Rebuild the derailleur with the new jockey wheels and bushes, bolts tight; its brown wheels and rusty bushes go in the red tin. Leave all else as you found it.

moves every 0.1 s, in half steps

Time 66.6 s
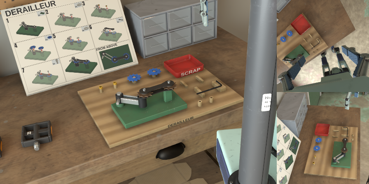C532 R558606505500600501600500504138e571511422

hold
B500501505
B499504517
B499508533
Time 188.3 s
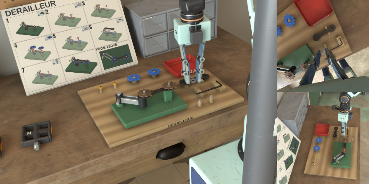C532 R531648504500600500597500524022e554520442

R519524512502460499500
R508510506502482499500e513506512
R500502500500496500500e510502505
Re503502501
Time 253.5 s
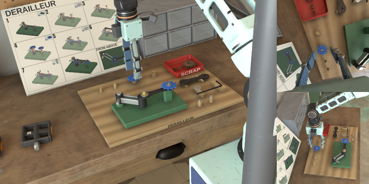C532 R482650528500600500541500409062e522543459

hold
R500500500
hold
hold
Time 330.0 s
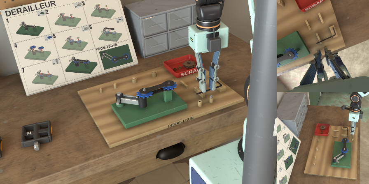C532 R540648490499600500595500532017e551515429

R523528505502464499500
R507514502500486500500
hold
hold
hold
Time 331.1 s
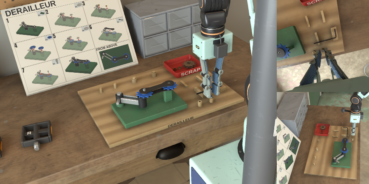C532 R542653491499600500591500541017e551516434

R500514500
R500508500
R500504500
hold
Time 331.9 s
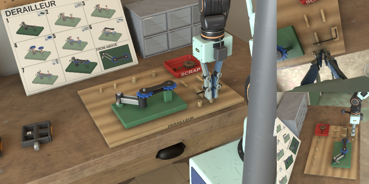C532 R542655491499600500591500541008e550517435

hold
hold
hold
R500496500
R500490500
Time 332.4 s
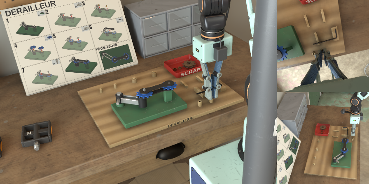C532 R542655491499600500591500541007e550517435

R500484500
R498478501502496499500
R490466501500474500500
R480456498500448500500
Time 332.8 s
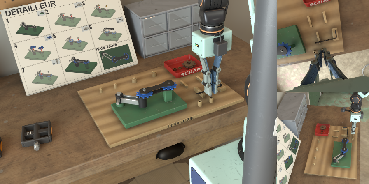C532 R541649491500600501587500549007e552515431

R468456499500422500500
R461460499500404500500
R458462500500396500500
R458464500500396500500
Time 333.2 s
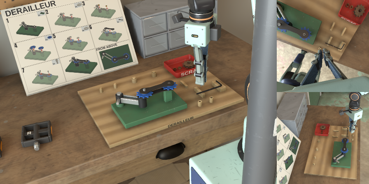C532 R533640491500600501537499593007e553513426

R457464498500394500500
R457466498500394500500
R461476497500398500500
R461488499500400500500
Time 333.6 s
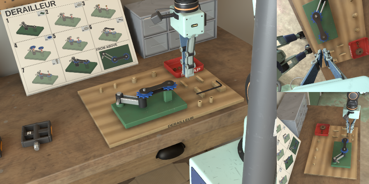C532 R524633490500600501459499591007e553513424

R460496499500398500500
R460500499500398500500
R459502498498396501500
R461502499501406502500
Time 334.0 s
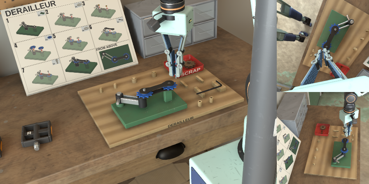C532 R515632490500600500406500535007e552514427

R473506501501430502500
R485510501501460502500
R494510500500484500500
R497504499500496500500
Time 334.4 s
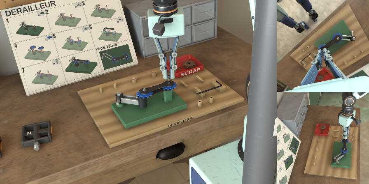C532 R511634490500600501400500500007e552515430

hold
R502498499500500500500
hold
R500500500
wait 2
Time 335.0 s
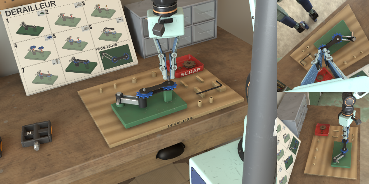C532 R510634490500600501400500500007e552515430

R501506502
R501510502
R500510500
R499508498
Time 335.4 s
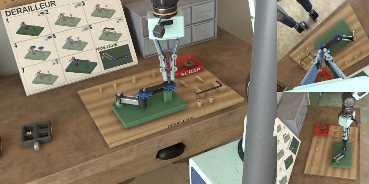C532 R510636490500600501400500500007e551515431

R500508500
R500506500
R500504500
hold
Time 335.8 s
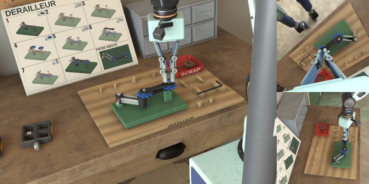C532 R510637490500600501400500500007e551515431

hold
R500504500
R500510500
hold
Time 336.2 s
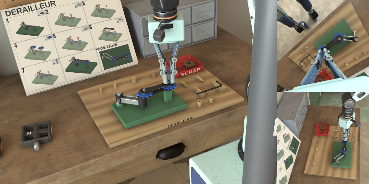C532 R510638490500600501400500500007e551516432

hold
hold
R500502500500550500500
R500502500500598500500
R500502500500614500500
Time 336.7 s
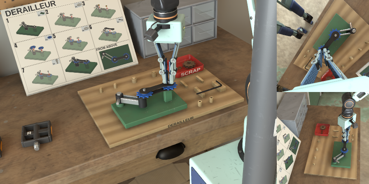C532 R510638490499600501406499535007e550515431

R500502500500618500500
R500502500500618500500
R500502500498616501500
R500502500498620501500
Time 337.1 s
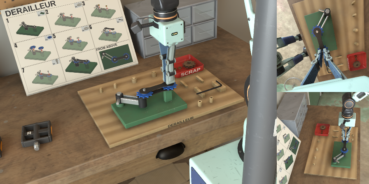C532 R510638490499600501469499595007e547515430

R499502498499618498500
R499502498499616498500
R499502498500616500500
R502502499500616500500
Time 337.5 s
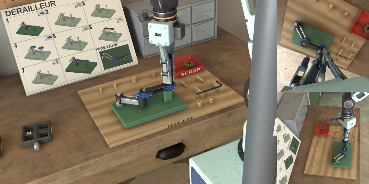C532 R510638490500600501555499583007e545515428

R500502500498618501500
R499502498498616501500
R499502498500616500500
R499502498500618500500
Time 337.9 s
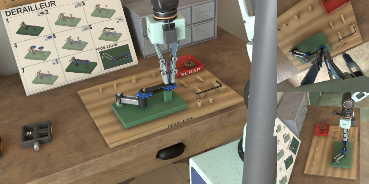C532 R510638490500600501600500508007e542515427

R499502498500616500500
R499502498500616500500
R499502498500616500500
R499502498500616500500
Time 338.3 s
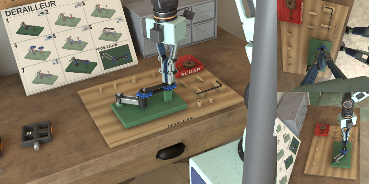C532 R510638490500600501569501428007e539516425

R499502498500616500500
R499502498500616500500
R499502498500618500500
R499502498498618501500
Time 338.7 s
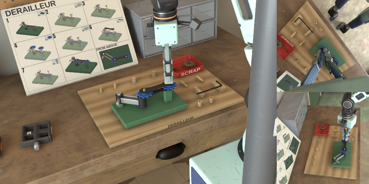C532 R510638490500600501487501401007e536516424

R499502498498608501500
R499502498500568500500
R499502498500522500500
hold
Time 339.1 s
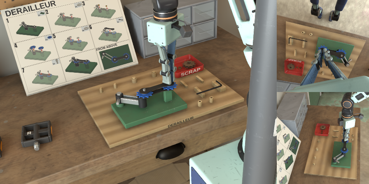C532 R510638490500600501439500421007e534516423

hold
R499502498500450500510
R499502498500400500508
R500502500500380500500
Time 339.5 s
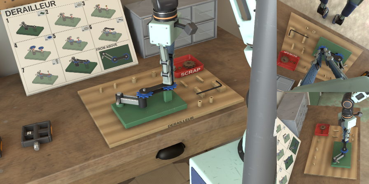C532 R510638490500600501470501405014e536516423

R501504502500378500500
R501500502500382500500
R500498500500382500500
R500498500500382500500
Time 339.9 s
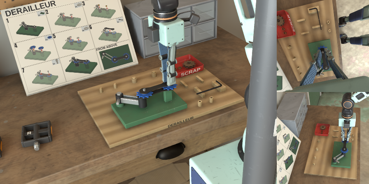C532 R510638490500600501556501417015e539516425

R500500500500380500500
R500500500500384500500
R500500500500382500500
R500500500500384500500
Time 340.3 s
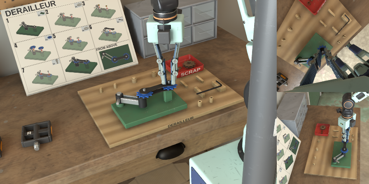C532 R510638490500600501600500494015e542515427

R500500500500384500500
R500500500500384500500
R500500500500384500500
R500500500500384500500
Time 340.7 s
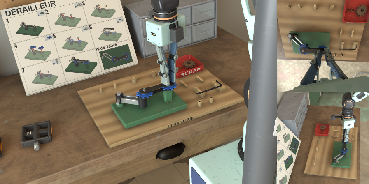C532 R510638490500600501567500574015e545515428

R500500500500384500500
R500500500500382500500
R500500500499382498500
R500500500500382500500
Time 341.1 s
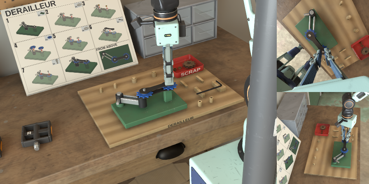C532 R510638490500600501485499599015e547515430

R500500500500382500500
R500500500500384500500e506500504
R500500500500382500500
R500500500500384500500
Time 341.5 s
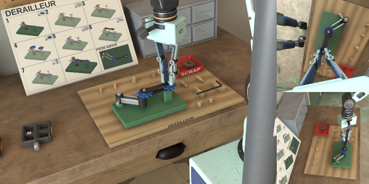C532 R510638490500600500413500550015e549515431

R501500502500392500485
R501500502500432500500
R500500500500476500500
hold
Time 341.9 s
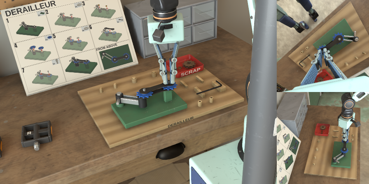C532 R510638490500600501400500499007e551516432

hold
hold
R500500500500508500500
R500500500500550500500
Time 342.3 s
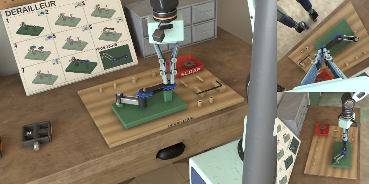C532 R510638490500600501400500502007e551516432

R500500500500594500500
R500500500500612500500
R500500500500616500500
R500500500500616500500
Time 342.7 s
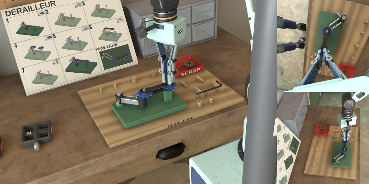C532 R510638490500600500431499573007e549515431

R500500500500618500500
R500500500500618500500
R499500498500616500500
R499500498500616500500
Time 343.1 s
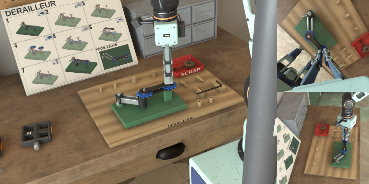C532 R510638490500600501513499599007e546515429

R499500498500618500500
R502500499500618500500
R502500499498620501500
R499500498498616501500
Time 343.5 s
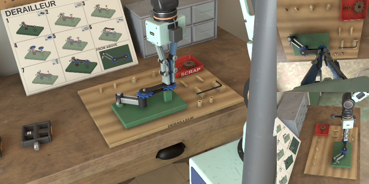C532 R510638490500600501587500550007e544515428

R499500498500614500500
R499500498500616500500
R499500498500616500500
R499500498500618500500
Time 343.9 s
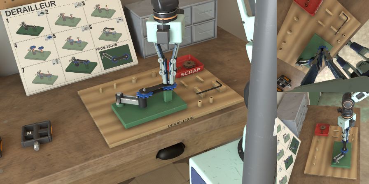C532 R510638490500600501594501465007e541515426

R499500498500618500500
R499500498498616501500
R499500498498618501500
R499500498500616500500
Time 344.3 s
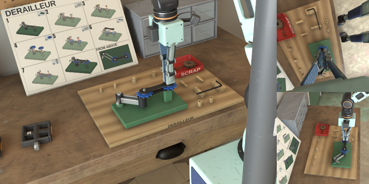C532 R510638490499600500530501405007e538516425

R499500498500616500500
R499500498500616500500e477504489
R499500498499608498500
R499500498500568500500
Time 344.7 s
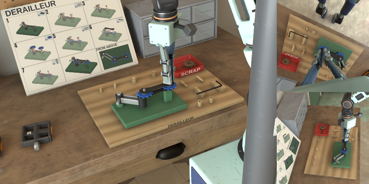C532 R510638490500600501446501416007e534516423

hold
R500500500500502500500
hold
R500500500500492500510
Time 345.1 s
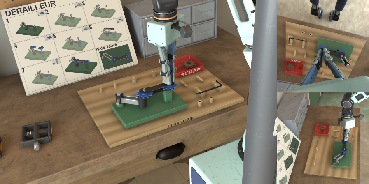C532 R510638490500600501439501421007e533516422

R499500498500450500508
R500500500500406500500
R501500502500386500500
R501500502500382500500
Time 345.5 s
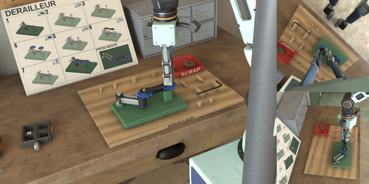C532 R510638490500600501493501400015e536516424

R500500500500382500500
R500500500500384500500
R500500500500382500500
R500500500500384500500
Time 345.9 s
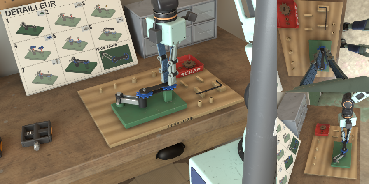C532 R510638490500600501574501433015e539515426

R500500500500384500500
R500500500500384500500
R500500500500382500500
R500498500500382500500
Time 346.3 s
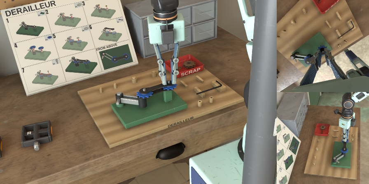C532 R510638490500600501599500516015e542515427

R500500500500384500500
R500500500500382500500
R500500500500382500500
R500500500500384500500
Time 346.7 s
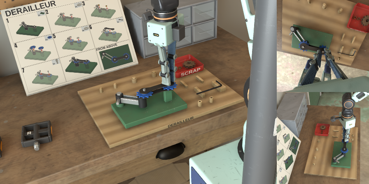C532 R510638490499600501550500587015e545515429

R500500500500382500500
R500500500500382500500
R500500500500384500500
R500500500500384500500
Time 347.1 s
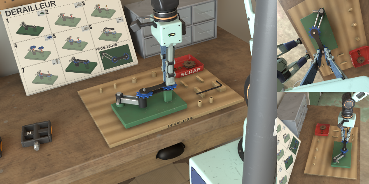C532 R510638490500600500462499593015e548515430

R500500500500384500500
R500500500500382500500
R500500500500382500500
R500500500500394500485
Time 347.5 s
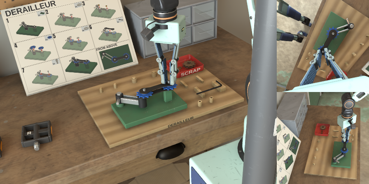C532 R510638490500600500404500529015e551516432

R500500500500432500500
hold
hold
R500500500500508500500
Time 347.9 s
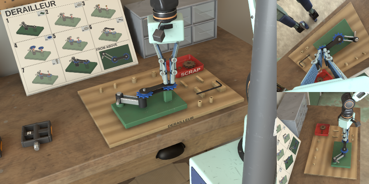C532 R510638490500600500400500499007e552516433

R500500500500550500500
R500500500500596500500
R500500500500612500500
R500500500500618500500
